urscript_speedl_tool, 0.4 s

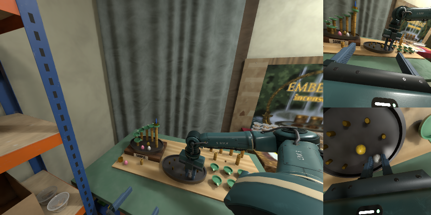R 143 490 411, 0 100 0, 85 0 -52, 22. L -70 417 251, 54 -7 84, 84 0 -54, 110. Base. Head -38 18. Camera 528, 0 31 95, 100 0 0

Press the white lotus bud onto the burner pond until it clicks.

speedl(in_tool([-0.001, 0.001, 0.000, 0.01, 0.01, 0.00]), a=5) # right
rq_move(169) # right
speedl(in_tool([0.000, 0.000, 0.000, 0.00, 0.00, 0.00]), a=5) # left
rq_move(0) # left
set_base([0.000, 0.000, 0.000])
set_head([0.00, 0.00])
